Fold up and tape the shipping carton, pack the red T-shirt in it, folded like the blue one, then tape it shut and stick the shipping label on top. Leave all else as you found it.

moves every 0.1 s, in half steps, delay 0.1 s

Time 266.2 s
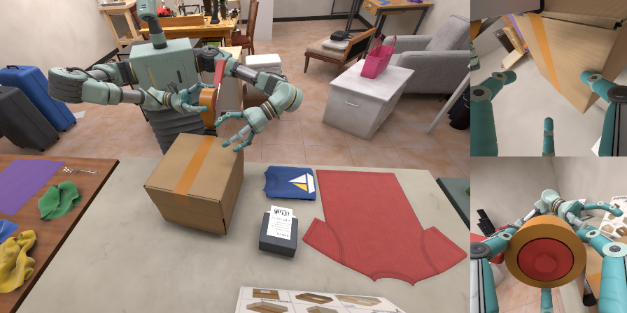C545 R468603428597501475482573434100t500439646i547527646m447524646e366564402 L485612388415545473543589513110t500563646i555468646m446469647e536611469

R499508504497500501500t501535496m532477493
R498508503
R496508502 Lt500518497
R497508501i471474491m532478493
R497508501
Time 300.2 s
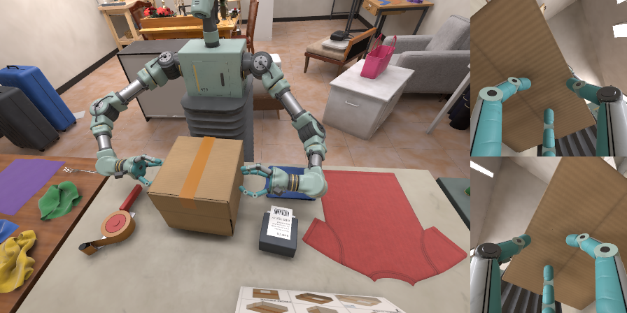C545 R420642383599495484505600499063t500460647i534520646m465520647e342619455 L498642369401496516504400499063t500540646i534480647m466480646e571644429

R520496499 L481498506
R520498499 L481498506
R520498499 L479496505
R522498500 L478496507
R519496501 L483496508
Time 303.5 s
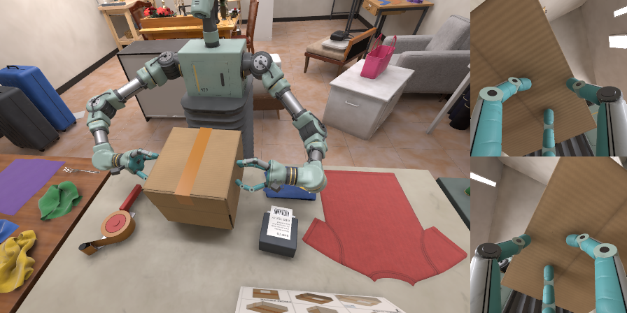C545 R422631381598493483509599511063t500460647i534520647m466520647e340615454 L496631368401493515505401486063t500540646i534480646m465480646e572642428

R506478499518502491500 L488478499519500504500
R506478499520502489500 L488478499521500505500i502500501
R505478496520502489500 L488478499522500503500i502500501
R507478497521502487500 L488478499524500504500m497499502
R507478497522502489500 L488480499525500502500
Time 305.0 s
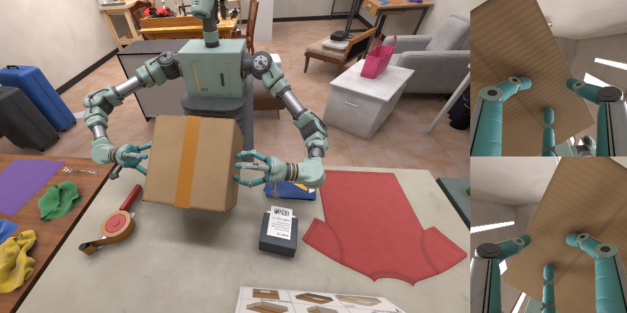C545 R419622378594484470531577556063t500460647i535520647m466520646e337612458 L494623364401485505509424436063t500540646i534480646m466480646e573642428

L491496503
Ri499501500m497502501 Li502499501
hold
hold
R509496501505502496500 L491498506506498502500
R509498501514504493500 L491498503516498501500
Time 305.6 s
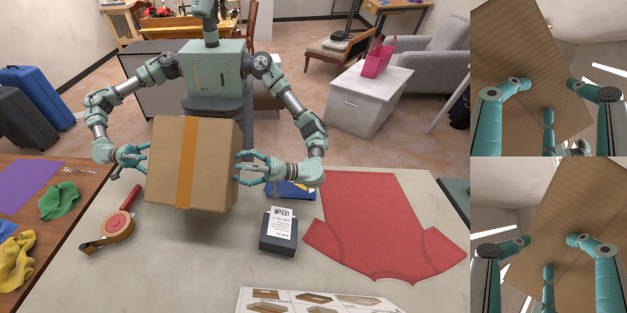C545 R419622378594484470532575559063t500460647i534520647m465520646e337612458 L494623364401484504509426434063t500540646i534480646m465480646e574642429

R507500500524506490500 L490500500524496500500i503499501
R506502499530508489500m498503501 L488502499529496500500
R504502501530508489500 L487504501532494500500
R504502501530508489500 L489504502533494501500
R507504500532508488500 L489504502534494499500
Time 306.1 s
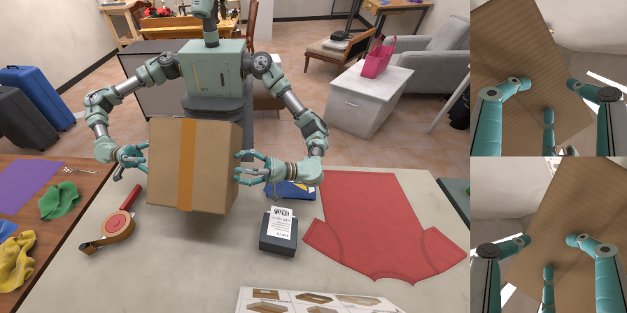C545 R419622377592484464538563568063t500460647i534520646m465520646e336612460 L494624363401484499511437423063t500540646i534480646m466480646e575642430

R507506500532508488500 L489506502534494499500
R506506502532508488500i500502501 L489506502536494498500m495496502
R506508502534508489500 L489508502536492498500
R506508502534508489500 L489508502534492496500i503498502
R506506502534508489500i500502501 L489510502534492496500
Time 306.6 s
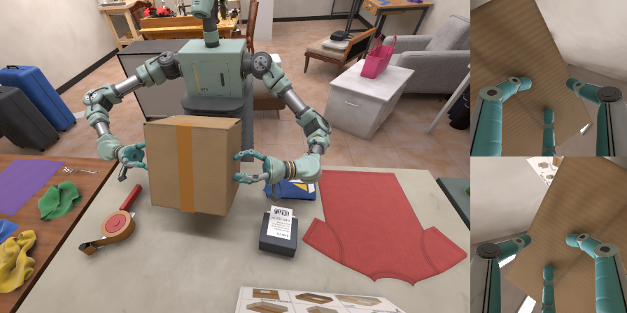C545 R418625376588487454547539579063t500460647i534520647m466520646e334611463 L493626362401488490514461409063t500540646i535481646m466481646e579642433

R506506502533510491500 L488508504534492496500
R507506505533510491500 L489508505536492498500
R507508505534510489500 L488508507537492496500
R507508505536508490500i501504501 L488510507535494495500i503496500m494495501
R507508505536508490500m498504502 L489510505535494495500
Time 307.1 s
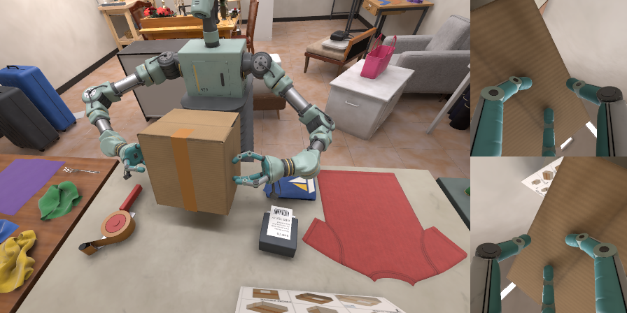C545 R417627376584493447554519582063t500460647i534519647m465519646e333610465 L493628362402493483518482403062t500540646i535482647m466481647e582640435

R507506505534508492500i501504500 L489510505535492495500
R507506505534510492500i500504500 L489508505536492493500m494495501
R505506506534510492500i500505500 L490506508534492492500i503496501
R507506507536510493500m497505501 L489506509534492492500m493494502
R507506507535508495500 L489508509534492492500i502495501
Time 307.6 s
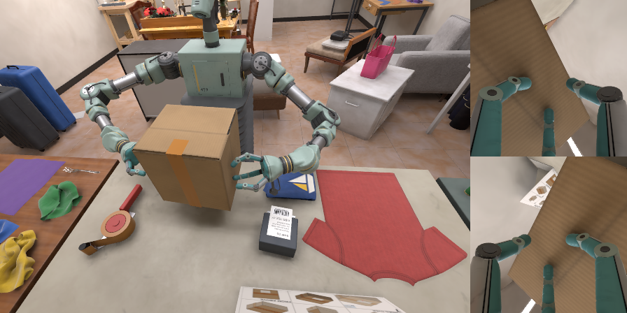C545 R416630376580504440560492580063t500460647i535519646m466519647e331606468 L493631362403504476524509403063t500540646i535481646m466481646e587633436

R507506507535508495500m496505501 L490508508534492492500
R507508507535508495500 L490508508534494489500
R507508507535508495500m496506501 L489508509534494489500m494493501
R507506507535508495500 L489506509534494489500i503496501
R507506507535508495500 L490508510534494489500m494493501
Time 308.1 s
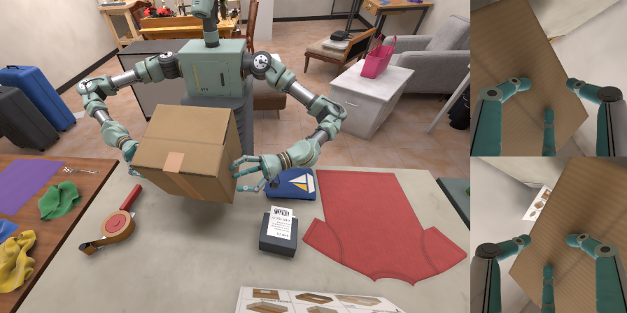C545 R415633377577517438564470571063t500460647i534520646m466519647e330599468 L492634362405517474530530410063t500540646i534480646m465481647e590625434

R509506508535508495500m497507501 L490508510534494489500
R509508508534508496500 L490508510532494488500m494493501
R509508508534506496500 L490508510532494488500i504496501
R507508507534506496500i501505501 L489510509532494488500
R506508509534506499500m497507501 L489510509532494488500
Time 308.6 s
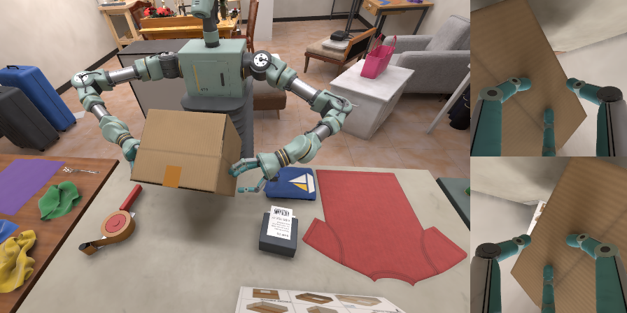C545 R414636379574530439566452557063t500460647i534520646m465519647e331589465 L492637363408530475537548421063t500540646i534480646m465481647e591618432

R506508509534506499500 L489510509531496487500m494492501
R508508510533506498500 L490510510530496489500
R509510508533506498500m497507501 L490512510530496489500i504495502
R507510507533504498500 L489512512530496489500
R507510507532504500500m497507501 L489512509528498488500
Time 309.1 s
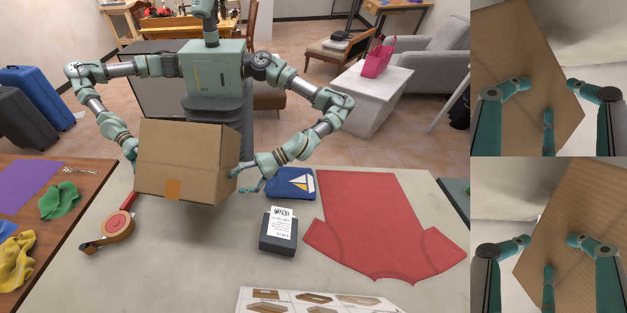C545 R414639380572542444568440542063t500460647i534519646m465520647e334579462 L492640364411542479544560434063t500540646i534481646m465480647e591614429

R507514507532504500500 L489516509528498488500i504494501
R506516509530504499500 L489520509528498488500
R506520509529504500500i502506502 L488522511526498486500m495492501
R506524509529502500500 L488524511526498486500i504493501
R505526506527502499500i502506501m497508500 L488526511525498488500
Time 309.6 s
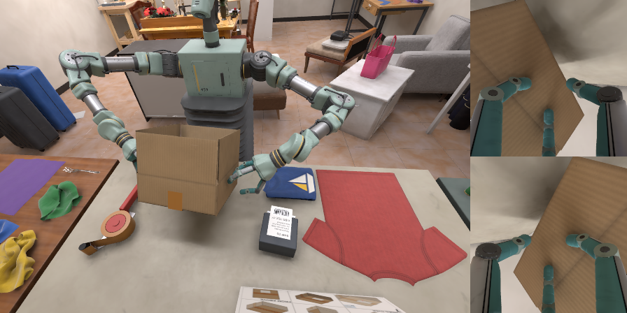C545 R413644381570553452569432525063t500460647i534519646m465520647e340568455 L492644366416553487551569448063t500540646i534481647m465480647e588611426

R505528506527502499500 L488528511525498488500
R507530507527502499500i502507501 L489530509525500488500
R507530507526502501500i502507501 L490532510522500489500
R507530507524502500500 L490530510522500489500i504493500
R507528507524502500500m497507501 L490530510521500490500i504492500
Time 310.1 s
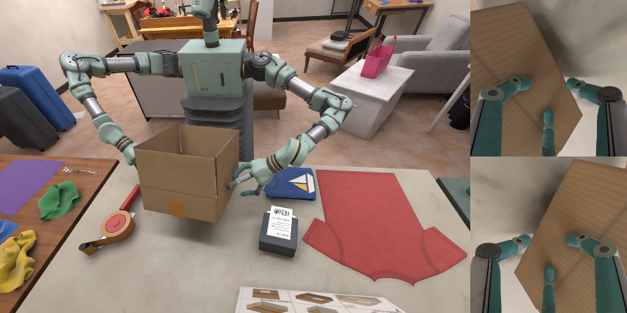C545 R413651383569562463569428510063t500460647i534519647m465520646e343568451 L491651367421561496558572462064t500540646i534481647m465480647e585611422

R507526507523502499500 L489528509521500490500m496493501
R505524506522502500500 L489528509520502489500
R507522505520502499500 L489524509518502491500
R507522505519502501500m497507502 L489520509518502491500m497493501
R507520505519500501500 L490518508517500492500
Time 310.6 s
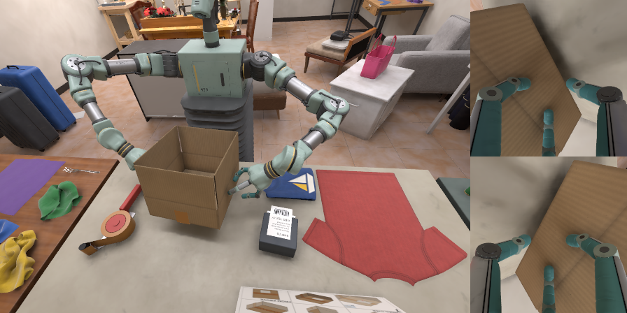C545 R413657384569567472569428497063t500460647i534520647m465520646e346570447 L491658368426567505563573473065t500540646i535480646m464480647e581611418

R507516505517500500500 L490516508516502491500
R508516506516500498500i503507500m497506501 L490516508514502493500
R508516506516500498500 L490516508514502493500m497493501
R508516506514500500500 L490516508512500493500i503494501
R507514505 L490514508508500496500
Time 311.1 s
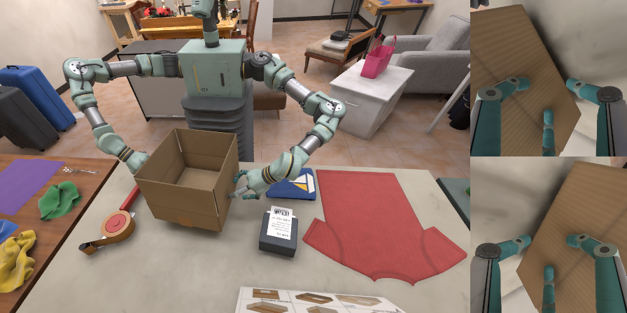C545 R412663385569570481569429487063t500460647i534520646m465520647e349572443 L491663369430570514567572482065t500540646i535479646m465480647e576611414

R508512503 L491514506m498493500
R508510503503498499500i504507501 L491510506503502499500i502494501
Rm498506501
Li502494502m498493501
hold
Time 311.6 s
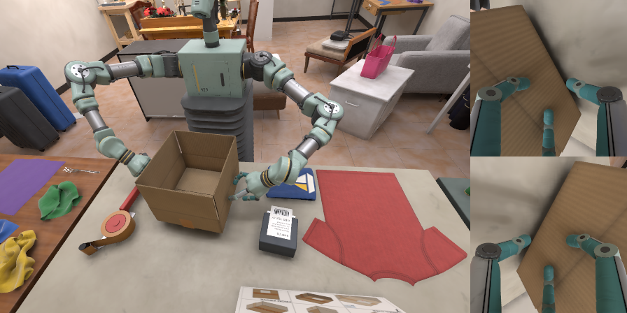C545 R412666385568571483569430485064t500460647i534520646m465520647e349574442 L491665369431570516569571484065t500540646i536479646m465480646e575612414

Rm498506500 Li501495501
hold
hold
R509498501i504507501 L491500506
R509502501 L491502506m499493501
